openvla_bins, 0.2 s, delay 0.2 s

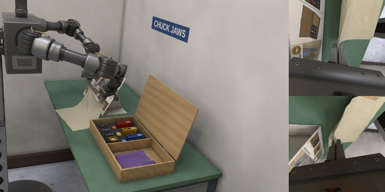R -270 29 1877, -51 60 61, -64 21 -74, 2. L -406 -55 2123, -17 98 8, -87 -11 -48, 2. Base. Camera 880, 12 -93 -35

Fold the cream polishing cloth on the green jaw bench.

132 128 130 127 128 127 0 132 128 130 128 128 128 1 128 128 128
